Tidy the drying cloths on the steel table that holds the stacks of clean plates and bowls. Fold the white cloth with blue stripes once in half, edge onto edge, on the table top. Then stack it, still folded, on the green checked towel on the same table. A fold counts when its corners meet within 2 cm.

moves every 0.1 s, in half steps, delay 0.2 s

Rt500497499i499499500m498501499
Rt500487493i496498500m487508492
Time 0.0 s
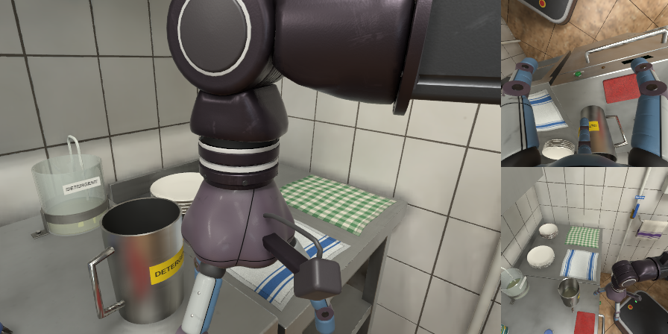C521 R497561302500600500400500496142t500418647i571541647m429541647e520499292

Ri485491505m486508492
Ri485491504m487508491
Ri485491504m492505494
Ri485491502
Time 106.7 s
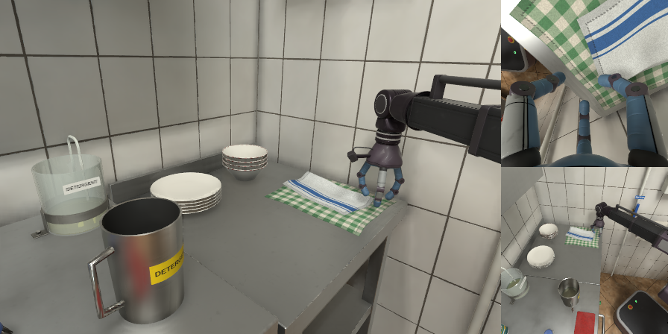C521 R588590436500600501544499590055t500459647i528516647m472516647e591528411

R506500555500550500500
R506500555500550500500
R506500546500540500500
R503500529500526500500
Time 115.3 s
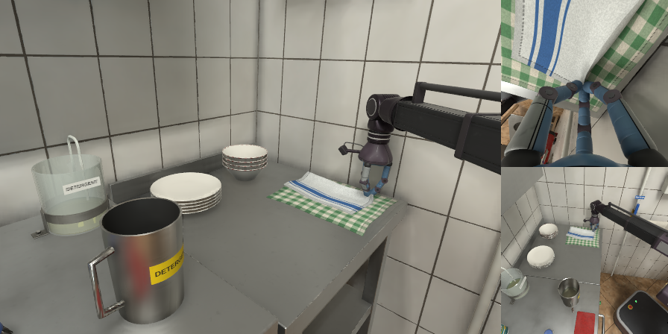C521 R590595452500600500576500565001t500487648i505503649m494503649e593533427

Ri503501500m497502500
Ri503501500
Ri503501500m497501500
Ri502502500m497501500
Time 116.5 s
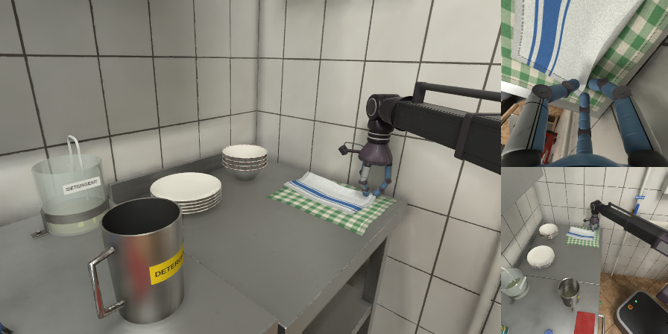C521 R590595452500600500576500565019t500483647i515508649m485509649e593533427

R500464500i503502500m498502500e502466501
R500448500m498502500e502452501
R500444500i503501500m497501500e502444501
R500452500m497501500e502452501
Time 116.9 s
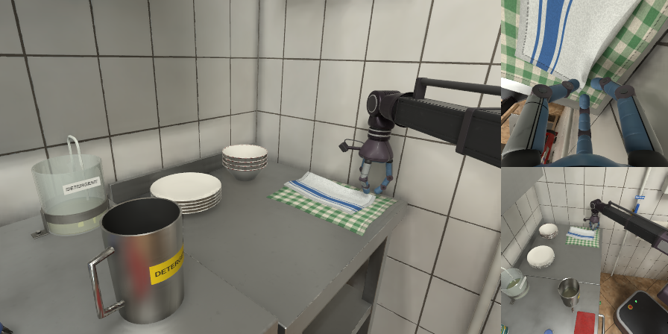C521 R590591452500600500576500565023t500482647i518510649m482511649e593531427

Ri501500499m498501499
hold
Ri499500499m501500499
Ri499500499m502499499
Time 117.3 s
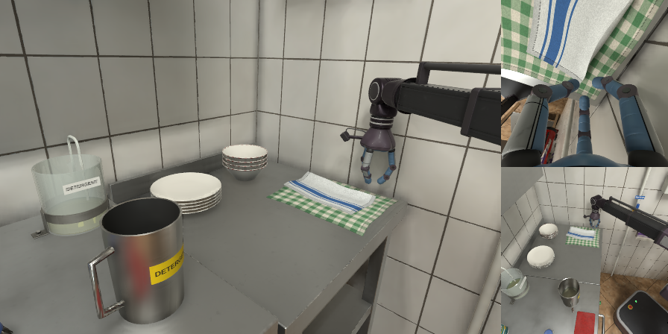C521 R590584452500600500576500565026t500482647i519511648m480512649e593523427

Rm502499499
hold
Rm501499499
R500500491500492500500t500493500i503501500m498501499
R500500473500478500500t500488500i507504500m493504500
R501500455500464500500t500484500i512507500m488507500
R499500445500456500500t500483500i515508500m485509500
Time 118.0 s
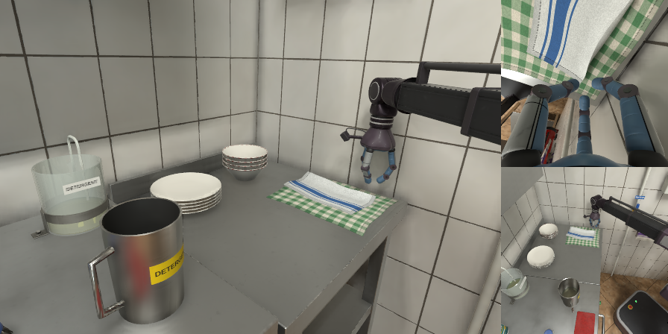C521 R590584452500600500576500566026t500481647i519511647m481511647e593523427

R498500443500454500500t500483500i516509500m484509500
R498500443500454500500t500483500i516509500m484509500
R500500444500454500500t500482500i516509500m484509500
R500500444500454500500t500482500i516510500m484509500
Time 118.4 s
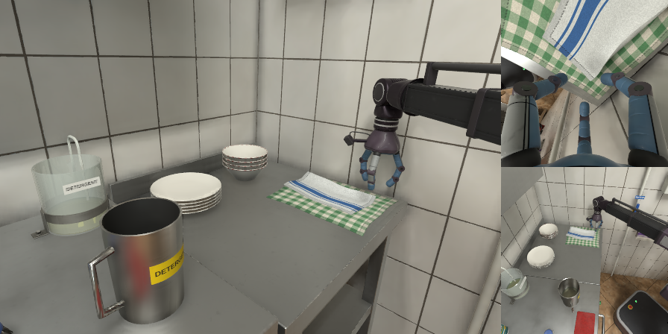C521 R590584444500600500559500581063t500460647i534519647m466520647e593523419

R500500444500454500500t500482499i516510499m484509499
R498500443498454499500t500484499i516509499m484509499
R499500441498454499500t500483499i516509499m484509499
R501500442500454500500t500489501i512507500m488507500
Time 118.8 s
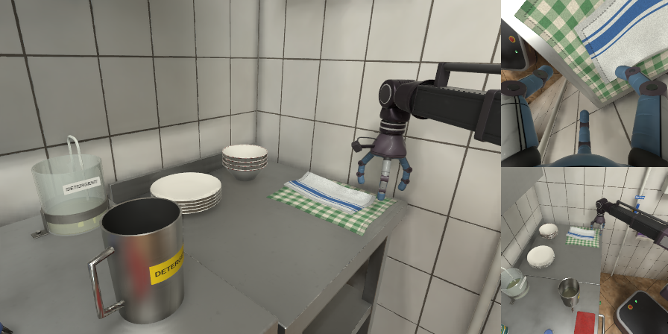C521 R590584435500600500536500593109t500437647i554531647m446531647e594523410

R501500442500454500500m493504500
R500500444500454500500t500496500i502501500
R500500444500454500500
R500500444500454500500t500499500
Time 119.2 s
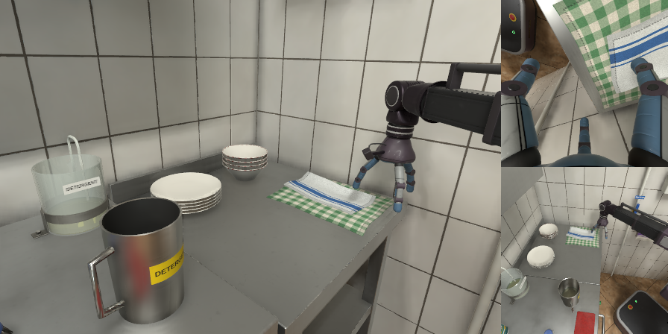C521 R590584424500600500506500600142t500420647i571541647m429541646e594523398

R500500444500454500500
R498500443498454499500
R498500443498454499500
R498500443500454500500
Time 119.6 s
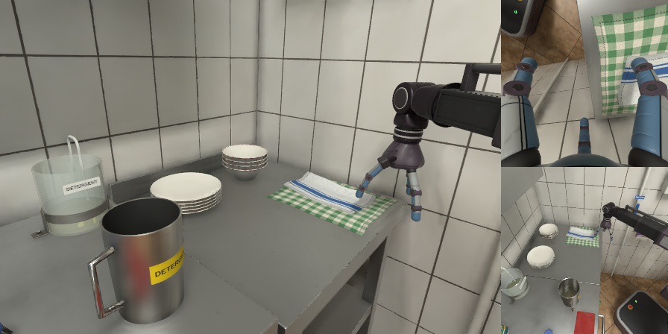C521 R590584416500600500483500599142t500418647i571541647m429541647e594523391

R500500453499462502500
R500500470499476502500
hold
hold
